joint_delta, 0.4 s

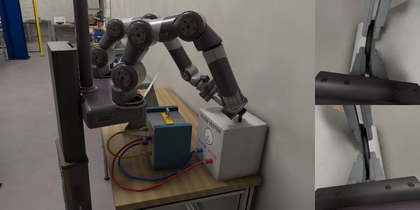R joints 45 21 44 87 -100 -61 151, 478 -337 279, 66 55 -51, 66 -11 75, 14. L joints -42 35 32 78 -35 -29 143, 486 -278 280, 43 -76 -50, -66 11 -74, 14. Torso joints 855. Base. Camera -245 -1050 674, 42 83 -37, 90 -44 2

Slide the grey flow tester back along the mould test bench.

R474472514528534502480487 L525468513535486476488487 T501 B500500500
